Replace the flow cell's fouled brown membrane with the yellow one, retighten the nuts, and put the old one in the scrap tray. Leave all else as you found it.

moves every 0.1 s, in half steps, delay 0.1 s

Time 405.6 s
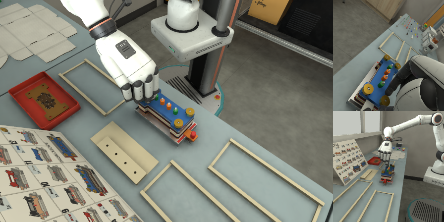C555 R484617348500600500577500437010t521545676i522590677m509561605r486557593l470555584e503519450

Rt501508498i501492499m500500496r500500496l501501497
Rt501509498i501492499m500500496r500501497l501501497
R501498502t501510498i501492498m500501497r500501497l500501497
Rt501511498i501491498m500501497
R501498502500508500500t501512497i501490497r499501498l500500498
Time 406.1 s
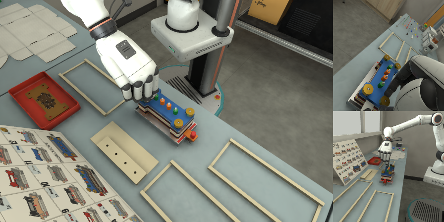C555 R484617347500600500577500437008t521545676i522587677m510562598r486558587l470557579e503519450

R501498502500526500500t501514497i502488497m499500498r499501498
R501498504500548500500t501515496i502487496m499500498l501501498
R501498504500566500500t502516495i502486496r500501498
R501498504498572501500
R501498502498562501500t504517495i502484495m500500498r500501498l500500499
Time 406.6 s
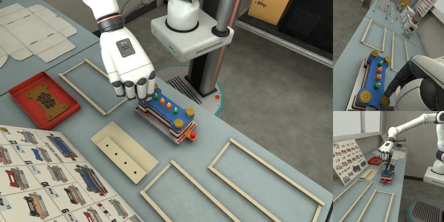C555 R484617348501600501546500411007t519546676i522586678m509563596r486559585l470558577e507515458

R503498503498552501500t504518495l500500499
R501498502499546502500t505519494i503482494m500500498
R501498504499546504500t505521494m500500498r500501499l501500499
R503498505499544504500i503481493r500501498l501501499
R503498503499538502500t504522493i503480493m500500498
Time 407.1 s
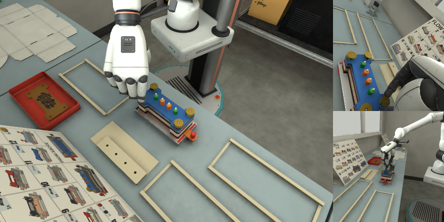C555 R484617348501600500498500400007t520546676i522587678m509563593r486560583l469558575e515512468

R501500502499534502500t504522493i503478493l500501499
R501498502499534502500t505524492i504478492m500501498r500500499l500500499
R503498503499534502500i504477492r500500498l500500499
R503500503501534502500t505525491i504476491l500500499
R501498502502536501500
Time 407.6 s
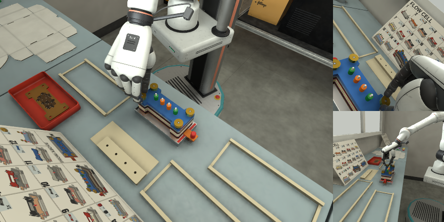C555 R485617348501600499465499406007t520547676i522587678m509564591r486560581l469559574e518511471

R501498502502538501500
R501498502501540502500i504475491m500500499r499501499l501501499
R501498502501540502500
R502498501499540502500
R502498501499542502500
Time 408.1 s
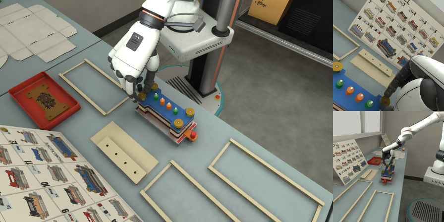C555 R485617348501600499434500425007t520547676i522587678m509564590r485561580l469560572e519511470

R501498502501538502500
R502498501502522501500
hold
hold
Rt504516495i503483494
Rt501504499i501496499l500499500
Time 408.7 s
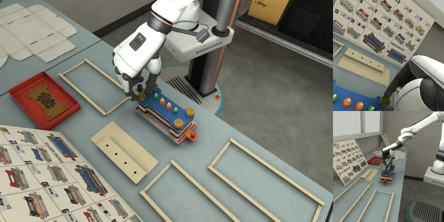C555 R485617348500600499419500441008t520547676i522587678m509564590r485561580l469560572e520512466

Rt500499500i500501500l500500501
Rt500499500i500501500l500501500
R499498502t500498500i499501500l501501500
Rt501498500i500502500l501500500
Rt501496500i500503500
Rt500497500
Rt500497500m500498504r501497504l500499502
Rt501498501i500501500m500499505r501496505l501497507
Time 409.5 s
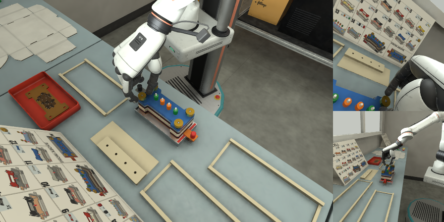C555 R485617348500600500419500441015t520541676i522592678m509564590r485561580l468560573e520512466

Rm500499511r500498509l501498504
Rr500499507l501498507
R499492502r500500504l500500504
R499478502i499500500m499500503r500500503l500500502
R502464501500498500500m499500503r500500503l501500502
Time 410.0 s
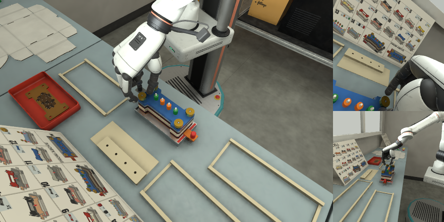C555 R485616348500600500419500441017t521539677i522593678m509562601r486557590l469557581e520512466

R506454502500494500500m500500503l501500502
R513454497500482500500m500500503r500500503
R527466491500460500500l500499501
R537480485500442500500l500499501
R539492488500440500500
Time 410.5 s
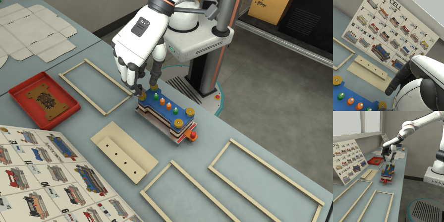C555 R490606346499600500434500425017t521539677i521594678m509562605r486557594l469556584e520511471

R537496487499444498500
R534498489499446498500
R532498488499450498500
R532500488499452498500
R532500488499452498500
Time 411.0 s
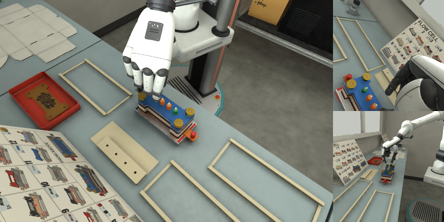C555 R499605342499600501481500402017t521539677i521594678m509562605r486557594l469556584e520511472

R532500490499452496500
R532500490499450496500
R534500489499448496500
R541500486499442496500
R544502485499436498500
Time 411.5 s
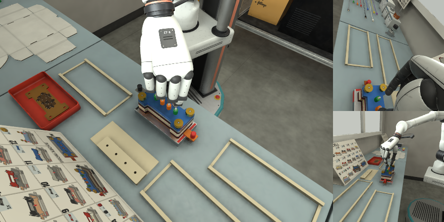C555 R509605338499600500530500405017t521539677i521594678m509562605r486557594l469556584e518512466

R546504484501434498500
R545508485501434496500
R534520489502450494500
R521532493501470496500
R511536499501486496500
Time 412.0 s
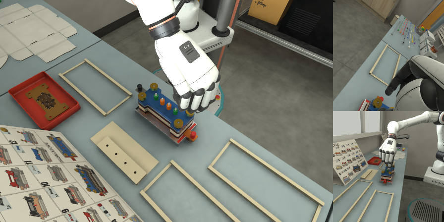C555 R519608333499600499575500434017t521539677i521594678m509562605r486557594l469556584e514517451

R503534503
R499532504
R499526502500500500500
hold
R501502502
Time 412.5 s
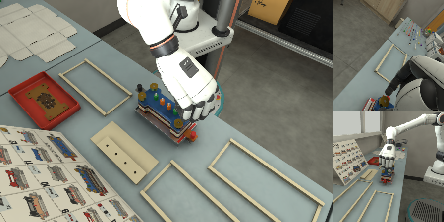C555 R520617333500600500578500437017t521539677i521594678m509562605r486557594l469556584e513520446

hold
hold
Rt501504500i500496500
Rt501510500i501490500
R501498504t501504499i500496499
Rt501513497i501488497m500500497r500500497l501500498
